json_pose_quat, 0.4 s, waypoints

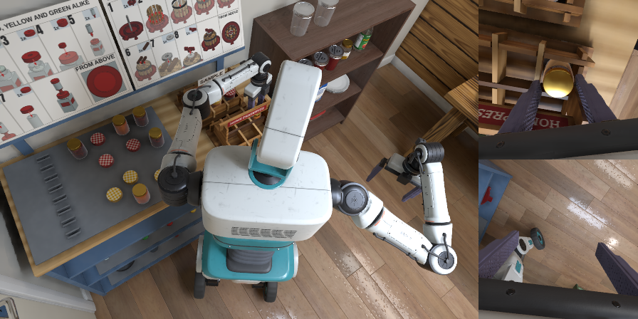R 190 -484 1007, 0 0 -100, -50 -86 0, 128. L 562 -6 928, -4 -5 -100, 82 -58 0, 57. Base. Camera -311 116 2054, 48 -5 -88, 4 -100 8
{"right": {"position": [0.190, -0.484, 1.007], "rotation": [0.001, -0.965, 0.261, 0.000], "gripper": 0.128}, "left": {"position": [0.562, -0.006, 0.928], "rotation": [0.013, 0.888, 0.459, -0.030], "gripper": 0.057}, "base": [0.000, 0.000, 0.000]}

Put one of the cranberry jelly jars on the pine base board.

{"left": {"position": [0.567, 0.006, 0.950]}}
